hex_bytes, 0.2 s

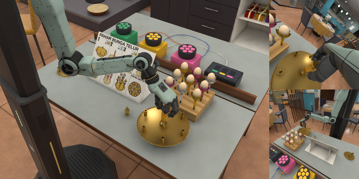R 142 882 867, -1 100 0, 79 1 -62, 46, tips 20 24 149, 31 89 150, 8 89 150, -14 49 80. Base. Camera 1060, 0 66 75, 100 0 0

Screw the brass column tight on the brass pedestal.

7FD8067FF7FA80650C998800800800800800800800800800800800800800800800
